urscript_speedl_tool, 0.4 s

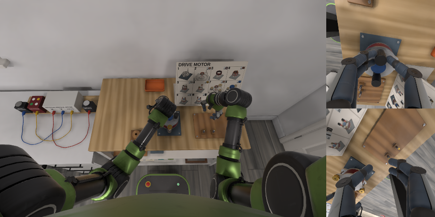R 245 749 372, 0 100 0, 72 0 -70, 35, tips 0 -27 146, 12 26 147, -12 26 147. L -1 809 389, -2 100 2, -9 -2 100, 21, tips 0 21 146, 12 -16 147, -12 -17 147. Base. Head 0 62. Camera 1803, 0 88 47, 100 0 0

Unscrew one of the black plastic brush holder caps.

speedl(in_tool([0.000, 0.000, 0.000, 0.00, 0.00, 0.00]), a=5) # right
rq_move(183) # right
set_thumb([0.000, 0.000, 0.000]) # right
set_index([0.000, 0.000, 0.000]) # right
set_middle([0.000, 0.000, 0.000]) # right
speedl(in_tool([0.000, 0.000, 0.000, 0.00, 0.00, 0.00]), a=5) # left
rq_move(247) # left
set_thumb([0.000, -0.025, -0.007]) # left
set_index([0.000, 0.007, -0.006]) # left
set_middle([0.000, 0.003, -0.005]) # left
set_base([0.000, 0.000, 0.000])
set_head([0.00, 0.00])
